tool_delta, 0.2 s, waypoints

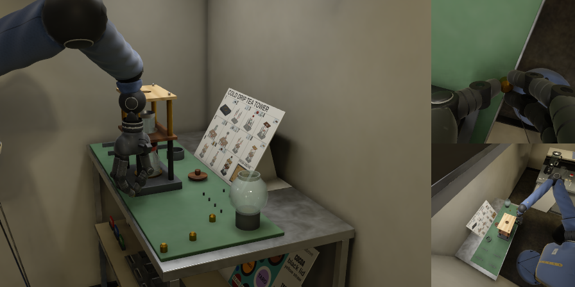R -243 574 1350, -4 100 -3, -76 -5 -64, 5, tips 0 -14 176, 15 14 178, -15 12 177. Base. Camera 643, 0 31 95, 100 -1 0

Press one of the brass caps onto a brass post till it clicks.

R505507467500500500495t500510495i500490497m500493497 B500500500
